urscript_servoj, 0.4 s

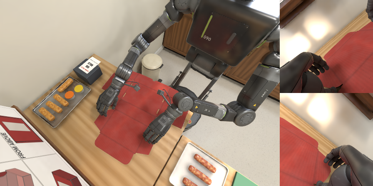R joints 31 31 -30 93 17 -50 28, 610 -220 886, 38 5 -92, 92 11 38, 48, tips 16 17 124, 21 79 125, 4 79 125, -12 80 122, -28 82 109. L joints 35 13 -51 98 -9 -69 51, 553 19 886, 38 -4 -92, -92 8 -38, 46, tips 18 -18 124, 21 -79 125, 4 -79 125, -12 -80 122, -28 -82 109. Torso joints 323. Base. Camera 681 73 1539, -35 -33 -88, -67 74 -1
servoj([0.5440, 0.5387, -0.5175, 1.6305, 0.2956, -0.8685, 0.4802]) # right
rq_move(128) # right
set_thumb([0.016, 0.017, 0.124]) # right
set_index([0.021, 0.079, 0.125]) # right
set_middle([0.004, 0.079, 0.125]) # right
set_ring([-0.012, 0.080, 0.122]) # right
set_little([-0.028, 0.082, 0.109]) # right
servoj([0.6178, 0.2317, -0.8842, 1.7174, -0.1628, -1.2054, 0.8986]) # left
rq_move(133) # left
set_thumb([0.018, -0.018, 0.124]) # left
set_index([0.021, -0.079, 0.125]) # left
set_middle([0.004, -0.079, 0.125]) # left
set_ring([-0.012, -0.080, 0.122]) # left
set_little([-0.028, -0.082, 0.109]) # left
set_torso([0.323])
set_base([0.000, 0.000, 0.0000])

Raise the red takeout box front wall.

servoj([0.4655, 0.5914, -0.5100, 1.7401, 0.3163, -0.8707, 0.4812]) # right
rq_move(98) # right
set_thumb([0.015, 0.005, 0.124]) # right
servoj([0.5364, 0.2505, -0.9133, 1.8527, -0.2471, -1.3231, 0.9487]) # left
rq_move(94) # left
set_thumb([0.015, -0.003, 0.124]) # left
set_base([0.000, 0.000, -0.0001])
